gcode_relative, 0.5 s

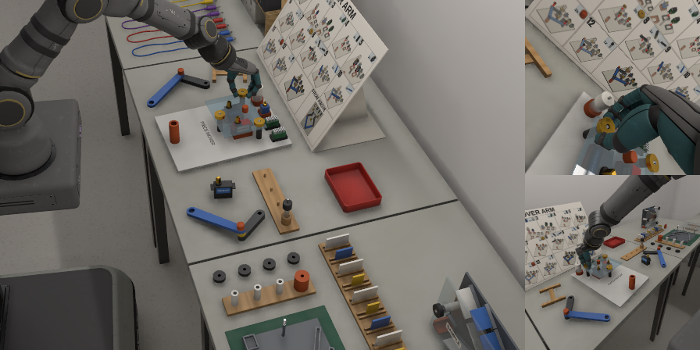R 566 179 64, -1 -1 -100, 100 7 -1, 18, tips 13 22 105, 18 53 105, 3 51 105. Camera 353 -1159 1134, 14 69 -71, 99 -16 4

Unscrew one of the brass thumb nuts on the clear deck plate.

G91 G1 X-0.3 Y0.7 Z0.8 A0.1 B-0.1 C41.7 S3.3
